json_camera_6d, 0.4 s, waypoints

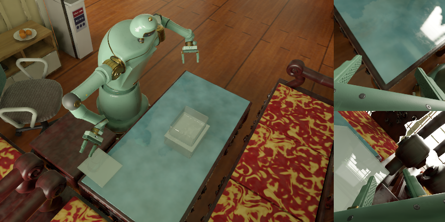R -477 248 1430, -32 87 -37, -58 -49 -65, 55. L 192 -401 1956, 8 99 12, -98 10 -19, 110. Camera 1354, 8 -63 -77
{"right": {"position": [-0.477, 0.248, 1.430], "rotation": [0.752, -0.006, -0.659, -0.576, -0.493, -0.652], "gripper": 0.055}, "left": {"position": [0.192, -0.401, 1.956], "rotation": [0.197, 0.101, -0.975, -0.977, 0.104, -0.187], "gripper": 0.110}}

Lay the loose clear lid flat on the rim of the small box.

{"right": {"position": [-0.490, 0.240, 1.446], "rotation": [0.927, -0.199, -0.318, -0.375, -0.506, -0.776], "gripper": 0.050}, "left": {"position": [0.192, -0.401, 1.956], "rotation": [0.197, 0.101, -0.975, -0.977, 0.104, -0.187], "gripper": 0.110}}
